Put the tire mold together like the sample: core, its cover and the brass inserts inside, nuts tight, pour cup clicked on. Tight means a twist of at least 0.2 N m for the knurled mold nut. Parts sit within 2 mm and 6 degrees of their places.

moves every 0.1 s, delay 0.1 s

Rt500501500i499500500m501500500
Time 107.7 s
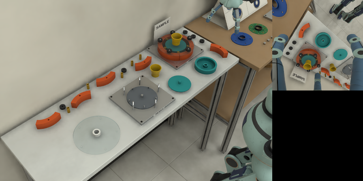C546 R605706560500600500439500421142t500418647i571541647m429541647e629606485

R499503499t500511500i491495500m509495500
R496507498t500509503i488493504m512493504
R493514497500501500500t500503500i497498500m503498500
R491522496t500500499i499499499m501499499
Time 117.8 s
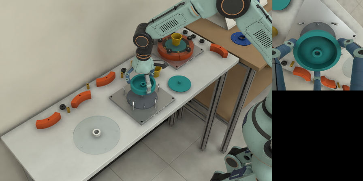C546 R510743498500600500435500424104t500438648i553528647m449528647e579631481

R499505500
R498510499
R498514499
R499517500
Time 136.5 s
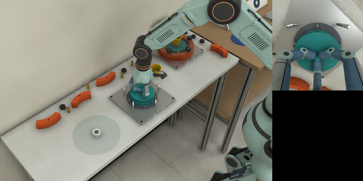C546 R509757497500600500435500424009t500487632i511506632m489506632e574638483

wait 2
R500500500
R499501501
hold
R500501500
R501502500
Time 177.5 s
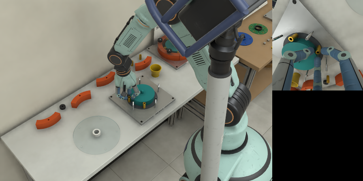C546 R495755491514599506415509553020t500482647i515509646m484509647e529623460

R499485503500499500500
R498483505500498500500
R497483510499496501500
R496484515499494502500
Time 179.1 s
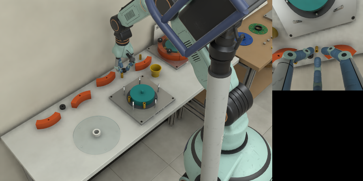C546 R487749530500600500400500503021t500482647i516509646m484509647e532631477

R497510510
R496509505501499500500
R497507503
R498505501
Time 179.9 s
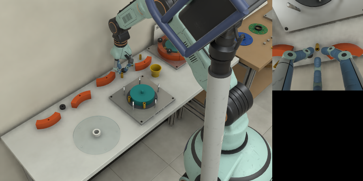C546 R485755534500600500400500499021t500482647i516509646m484509647e529638482

hold
R500501500
R500502500
R500503500
R501505500
R501507500
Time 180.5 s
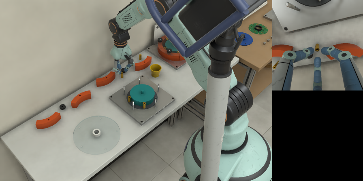C546 R485756534500600500400500499021t500482647i516509646m484509647e528638482

R501507500
R500506500
R501506500
R501506500
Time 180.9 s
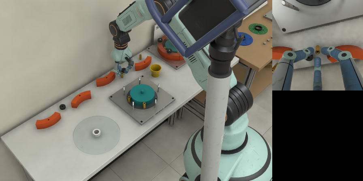C546 R486759534500600500400500499021t500482647i516509646m484509647e528639483

R500505501
R500503501
R500502500
R499501500
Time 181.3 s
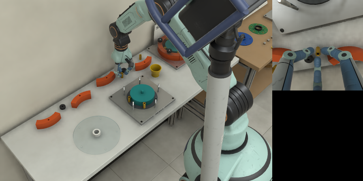C546 R486761534500600500400500499021t500482647i516509646m484509647e527641483

hold
hold
hold
Rt500505500i496497500m505497500
R500500499
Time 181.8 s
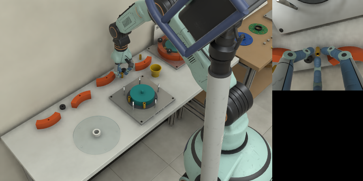C546 R486761534500600500400500499020t500482647i516509646m484509647e527641483

Rt500505500i496497500
Rt500505500i496497500m505497500
Rt500505500i496498500m505497500
Rt500501499i499500499m502499499
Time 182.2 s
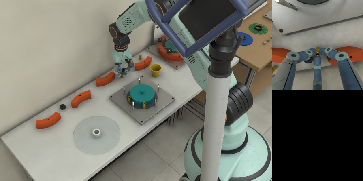C546 R486761534500600500400500499010t500487647i512506647m489506648e527641483

Rt500504497i495497497m506497496
Rt500507495i491495494m510494493
Ri491495495m509494494
Rt500506497
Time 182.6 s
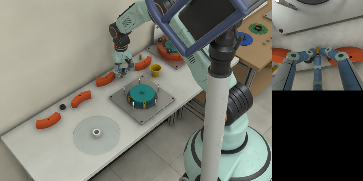C546 R486761534500600500400500499008t500488646i511506646m490506647e527641483

Ri492496496
hold
hold
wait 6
R501498500
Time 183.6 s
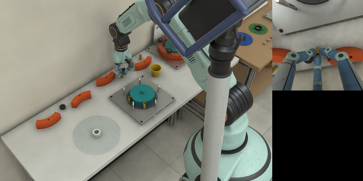C546 R486761534500600500400500499008t500488646i511506646m490506646e527641483

R501496500
R501493499
R501489498
R502485497
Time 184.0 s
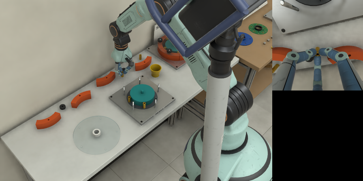C546 R486759533500600500400500499008t500488646i511506646m490506646e528639483

R504481496
R507478494
R510478491499501500500
R513479487499502500500
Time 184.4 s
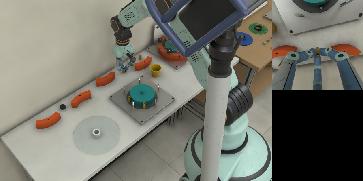C546 R488750531500600500400500499008t500488646i511506646m490506646e531634479

R518483483500503500500
R522489480500503501500
R526494476500503501500
R528497472500504501500
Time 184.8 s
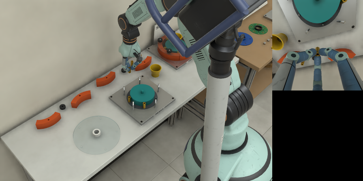C546 R496744523498600501400498504008t500488646i511506646m490506646e537625473

R530498470500504501500
R531498471500504501500
R531499471500505501500
R529499470500505501500
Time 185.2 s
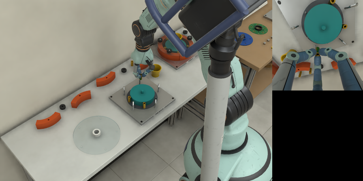C546 R510743511496600502401496510008t500488646i511506646m490506646e545616464

R526500471500504501500t500506498i491497496m508494495
R524502474499503500500
R519505479499503500500
R514506484500503500500
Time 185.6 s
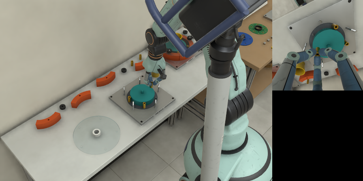C546 R521744499495600502401495516008t500488647i510506646m489506647e552611457

R511507489
R508507493
R504507498
R501507500
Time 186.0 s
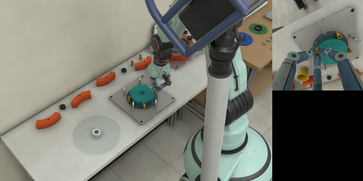C546 R525747494495600502402495518008t500488647i510506646m489505647e553610455

R500506500
R500504499t500506497i493496496m509495495
R500502500
hold
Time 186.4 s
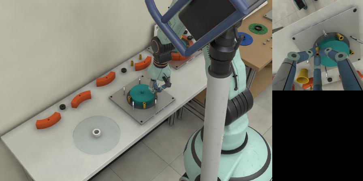C546 R525749494495600502402495518008t500488647i510506646m489506647e552611457

hold
R500500500500500501500
hold
hold
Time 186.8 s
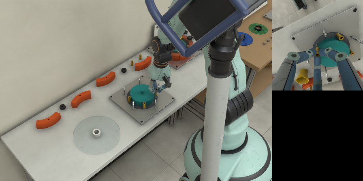C546 R525749494494600502402494518008t500488647i510506646m489506647e552611457

R500500500
R500501500500500499500
R500502500500500498500
R500503500500501498500
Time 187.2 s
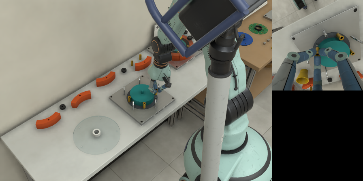C546 R525750494495600502402495518008t500488647i510506646m489506647e552611458

R500505500500501498500
R500506500500500498500
R500505500
R501505500
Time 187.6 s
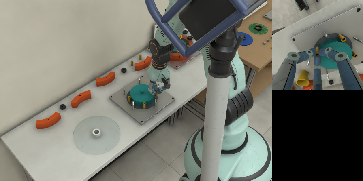C546 R525752494498600502402498518008t500488647i510506646m489506647e550612459

R501505499
R500504500
hold
R500501500
